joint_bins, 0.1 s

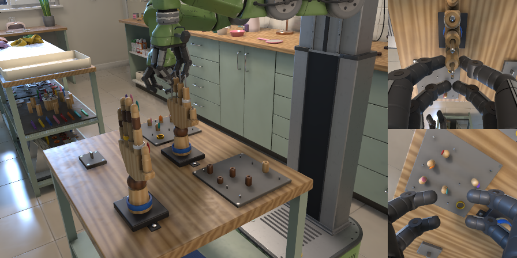R joints -1 -18 81 36 137 124 18, 505 -190 920, 0 0 -100, -51 86 0, 33, tips 18 -24 131, 18 24 130, -18 24 130, -18 -24 130. L joints -24 19 61 29 53 -139 -102, 564 -20 1016, 0 -1 -100, 100 1 0, 13, tips 19 14 147, 18 -15 147, -18 -8 144, -18 8 144. Torso joints 773. Base. Camera 1010 800 1269, -48 -78 -40, -84 54 -5

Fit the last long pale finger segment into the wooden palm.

128 128 128 128 128 128 128 66 128 128 128 128 128 128 128 128 128 128 128 128 128 128 126 129 126 130 126 29 128 129 128 128 127 128 128 127 128 128 129 128 128 128 128 128
